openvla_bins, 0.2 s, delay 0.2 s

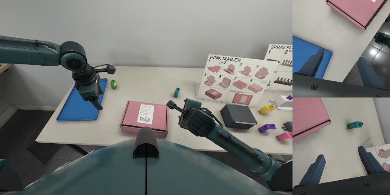R 176 56 530, 11 -8 99, 27 -96 -11, 70. L -197 8 480, 1 57 82, 20 80 -56, 70. Base. Head 0 50. Camera 594, 0 -64 -77

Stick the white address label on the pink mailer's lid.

done
